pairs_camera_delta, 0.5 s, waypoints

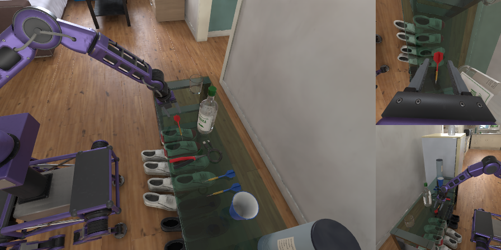R -71 -63 901, 22 45 86, 94 -32 -8, 47. Camera 753, 4 -60 -80

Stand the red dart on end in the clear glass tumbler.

position x=+10 y=+22 z=+39 rotation rx=+0.1 ry=+0.0 rz=-0.2
